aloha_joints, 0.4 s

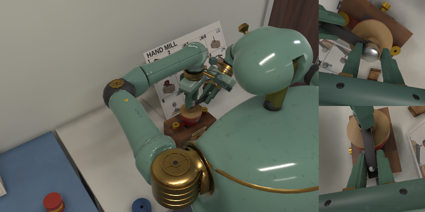R joints 65 46 -58 103 129 -84 -30, 462 -104 947, -12 71 -69, 98 17 0, 17. L joints 98 7 -87 91 126 -114 -31, 448 -34 973, 0 1 -100, -47 88 1, 32. Torso joints 295. Base. Camera -238 424 1731, 66 -31 -69, -45 -89 -2
[1.708, 0.115, -1.520, 1.583, 2.207, -1.988, -0.534, 0.29, 1.127, 0.801, -1.021, 1.800, 2.251, -1.471, -0.522, 0.15, 0.295, 0.000, 0.000, 0.000]

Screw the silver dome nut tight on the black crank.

[1.845, 0.111, -1.675, 1.582, 2.245, -1.790, 0.273, 0.29, 1.129, 0.802, -1.020, 1.802, 2.251, -1.472, -0.520, 0.15, 0.294, 0.000, 0.000, 0.000]
